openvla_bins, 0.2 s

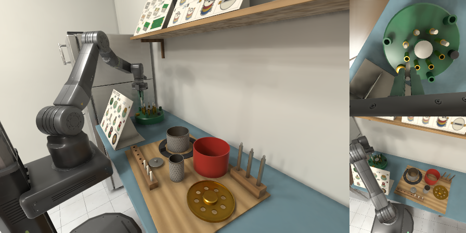R -259 -139 1238, 4 92 38, 97 6 -24, 9. Base. Camera 520, -4 -92 -39

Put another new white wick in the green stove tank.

127 129 132 128 128 128 14 128 128 128
